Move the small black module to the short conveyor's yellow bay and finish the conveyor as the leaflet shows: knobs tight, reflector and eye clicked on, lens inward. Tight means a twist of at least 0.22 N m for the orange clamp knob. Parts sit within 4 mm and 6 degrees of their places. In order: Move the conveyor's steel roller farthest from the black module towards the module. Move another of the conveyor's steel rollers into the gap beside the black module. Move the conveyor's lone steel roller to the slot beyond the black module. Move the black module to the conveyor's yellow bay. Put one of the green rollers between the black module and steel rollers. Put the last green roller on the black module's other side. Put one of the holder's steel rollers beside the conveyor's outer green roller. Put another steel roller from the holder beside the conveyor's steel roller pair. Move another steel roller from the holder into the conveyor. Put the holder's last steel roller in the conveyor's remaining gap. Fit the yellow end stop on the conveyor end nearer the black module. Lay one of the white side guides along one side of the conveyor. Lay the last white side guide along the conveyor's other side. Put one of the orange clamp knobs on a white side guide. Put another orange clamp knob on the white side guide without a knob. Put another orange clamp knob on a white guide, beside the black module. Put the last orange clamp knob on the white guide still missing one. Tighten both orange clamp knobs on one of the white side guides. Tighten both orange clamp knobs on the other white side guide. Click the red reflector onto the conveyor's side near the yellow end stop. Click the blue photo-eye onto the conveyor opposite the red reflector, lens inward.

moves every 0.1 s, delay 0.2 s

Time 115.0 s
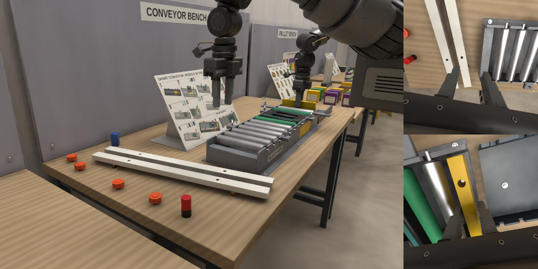C519 R618579580500600500560500580030e671480576 L512547444500600500573500568039e496460387

hold
R500490500 L494504501500499500507
R500480499 L486510503500497500500
R501469498 L474520506500494500500
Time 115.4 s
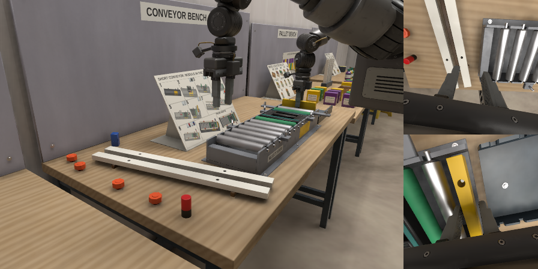C519 R618579580499600500560500580030e671480576 L512547444500600500573500568039e496460387

R505465494500501499500e510477496 L463528508500492500500
R516461483500505499500e520473495 L455535509500491500500
R527459470500508500500e531474494 L450538511500490500500
R536460462499510500500e538476492 L449538511500490501500
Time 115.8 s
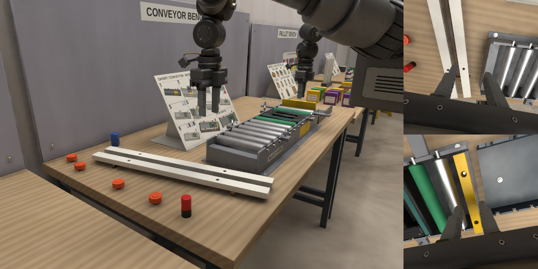C519 R619567579499600501561500579030e674474575 L500556447500600500567500574046e494466389

R537463460499510499500e537480492 L449537512501490501500
R531472467499508499500e529486492 L448538512501489501500e493530522
R521481477499506499500 L448539512501489501500e495534525
R512490487 L451539511500490501500e497532528
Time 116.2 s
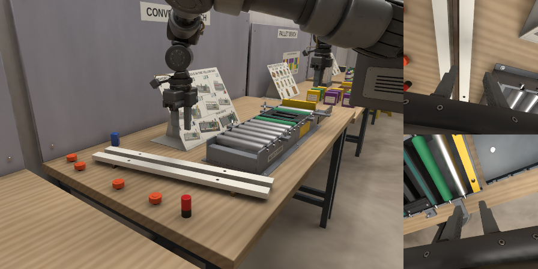C519 R632551564499600501571500571030e688464572 L480571452501600500556500583046e491475397

R506495493499502499500 L457536511500492502500e500529531
R503498498 L469528509500494502500e500528523
L482520506501496501500
L491511502
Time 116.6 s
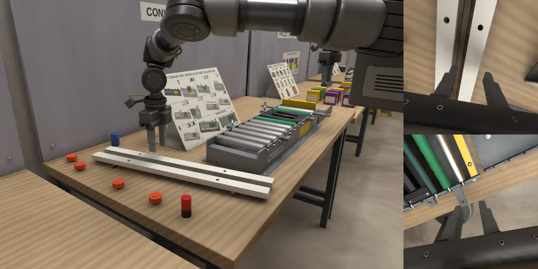C519 R637547559500600501574500568030e694461570 L461586456501600499544500590046e490488408

L496506501
L498503500
hold
R500500500
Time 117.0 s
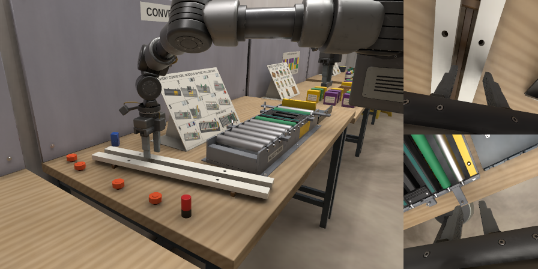C519 R637547559500600500574500567030e695461570 L458591457500600500542500591046e491494413

hold
hold
L508500497
L518500493
L534500487
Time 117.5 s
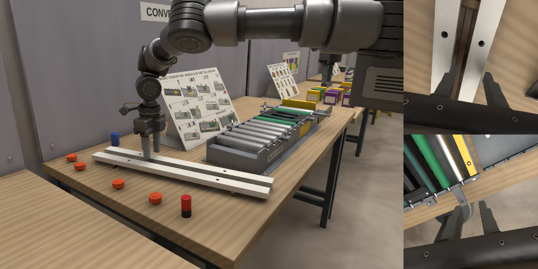C519 R637547559500600500574500567030e694461570 L458591457500600500542500591046e491494413

L545499483
L545499483
L537500486
L523504492
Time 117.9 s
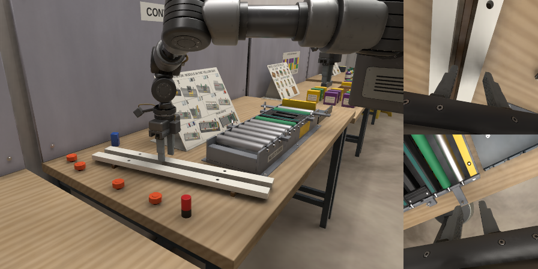C519 R637547559500600500574500567030e694461570 L472591451500600500542500591046e489493402

L512507496
L504509499
L501509500
L500508500
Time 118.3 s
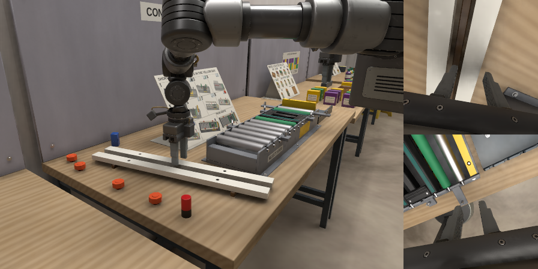C519 R637547559500600500574500567030e694461570 L480593448500600500542500591046e489494395

L500506500
hold
hold
hold
